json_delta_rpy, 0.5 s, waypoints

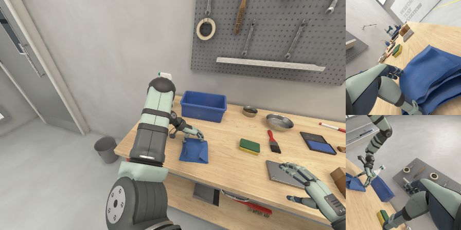R 502 108 164, 14 75 -64, 11 63 77, 81, tips 13 -10 103, 18 89 104, 3 90 105, -11 90 102. L 412 483 20, 14 -13 -98, -88 44 -19, 81, tips 11 13 102, 18 -89 104, 3 -89 105, -11 -90 102. Camera 91 79 584, 35 72 -60, 90 -43 0

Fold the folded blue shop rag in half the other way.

{"right": {"position": {"x": 0.4, "y": 0.5, "z": -0.3}}, "left": {"position": {"x": 3.7, "y": -1.7, "z": -10.4}, "rotation": {"roll": 1.0, "pitch": 3.0, "yaw": -0.2}, "thumb": {"thumb_x": 0.9, "thumb_y": 16.5, "thumb_z": -11.4}, "index": {"index_x": 0.0, "index_y": -13.5, "index_z": -7.5}, "middle": {"middle_x": 0.0, "middle_y": -13.2, "middle_z": -7.7}, "ring": {"ring_x": 0.0, "ring_y": -13.2, "ring_z": -7.6}}}
